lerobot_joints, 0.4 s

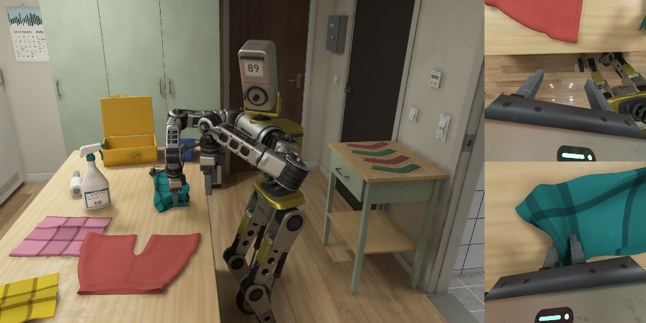R joints 95 10 -105 89 -86 80 -97, 424 -2 18, 0 -8 -100, -10 -99 8, 19. L joints 103 70 -75 112 106 -114 19, 359 317 222, 0 0 -100, -47 -88 0, 80. Torso joints 422. Base. Camera 666 1366 746, -34 -86 -37, -93 36 1
{"right_j1.pos": 94.6, "right_j2.pos": 9.9, "right_j3.pos": -105.0, "right_j4.pos": 88.7, "right_j5.pos": -85.8, "right_j6.pos": 80.3, "right_j7.pos": -96.5, "right_grip.pos": 17, "left_j1.pos": 103.5, "left_j2.pos": 69.7, "left_j3.pos": -74.6, "left_j4.pos": 112.3, "left_j5.pos": 106.2, "left_j6.pos": -113.7, "left_j7.pos": 18.7, "left_grip.pos": 72, "t1.pos": 422.3, "forward.pos": 0.0, "left.pos": 0.0, "turn_left.pos": 0.0}

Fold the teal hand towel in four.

{"right_j1.pos": 94.2, "right_j2.pos": 9.6, "right_j3.pos": -105.4, "right_j4.pos": 88.7, "right_j5.pos": -86.2, "right_j6.pos": 80.0, "right_j7.pos": -96.2, "right_grip.pos": 6, "left_j1.pos": 103.5, "left_j2.pos": 69.6, "left_j3.pos": -74.7, "left_j4.pos": 112.1, "left_j5.pos": 106.1, "left_j6.pos": -113.7, "left_j7.pos": 18.6, "left_grip.pos": 72, "t1.pos": 422.0, "forward.pos": 0.0, "left.pos": 0.1, "turn_left.pos": 0.0}
